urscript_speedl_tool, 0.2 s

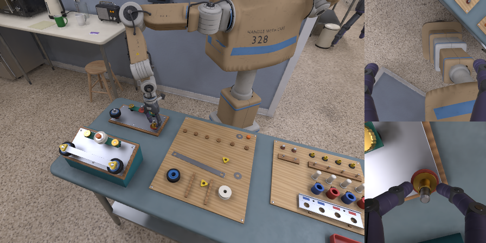R -142 714 697, 0 100 0, 73 0 -69, 31, tips 0 -25 146, 0 23 147. L 647 312 765, 0 100 0, -93 0 -37, 126, tips 0 75 146, 0 -74 147. Base. Camera 1653, 0 71 70, 100 0 0

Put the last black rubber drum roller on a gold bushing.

speedl(in_tool([0.000, 0.000, 0.000, 0.00, 0.00, 0.00]), a=5) # right
rq_move(183) # right
set_thumb([0.000, 0.011, 0.000]) # right
set_index([0.000, -0.008, 0.000]) # right
speedl(in_tool([0.000, 0.000, 0.000, 0.00, 0.00, 0.00]), a=5) # left
rq_move(0) # left
set_thumb([0.000, 0.000, 0.000]) # left
set_index([0.000, 0.000, 0.000]) # left
set_base([0.000, 0.000, 0.00])
